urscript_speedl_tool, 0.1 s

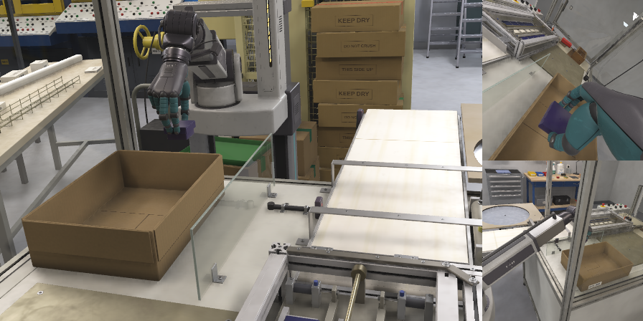R -168 367 1199, 0 100 1, -31 1 -95, 47, tips 16 15 122, 24 77 123, 7 78 122, -8 29 64, -17 31 57. Camera 574, -3 36 93, 100 7 0

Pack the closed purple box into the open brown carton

speedl(in_tool([-0.164, 0.111, 0.103, 0.00, 0.00, 0.00]), a=5)
rq_move(165)
set_thumb([0.000, 0.000, 0.000])
set_index([0.000, 0.000, 0.000])
set_middle([0.000, 0.000, 0.000])
set_ring([0.000, 0.000, 0.000])
set_little([0.000, 0.000, 0.000])
